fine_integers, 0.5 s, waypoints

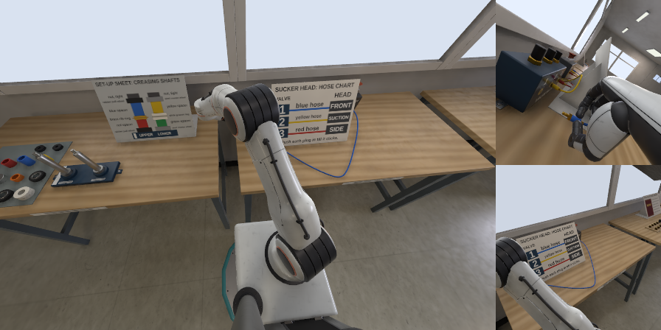R 675 43 897, 12 -42 -90, 5 -90 43, 0, tips 26 53 154, 27 80 156, 9 64 89, -15 61 80, -31 60 72. Base. Camera 13 151 1518, 56 -5 -83, -10 -100 0
67534,4343,89719,26964,1080,1400,0,2569,5328,15368,2725,8031,15588,931,6367,8942,-1476,6087,7968,-3138,5956,7232,0,0,0

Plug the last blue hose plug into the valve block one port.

72814,499,88502,25749,1168,863,0,2788,6753,14649,2902,6618,14796,907,6371,8962,-1506,6087,7981,-3016,5893,7323,-2,20,1
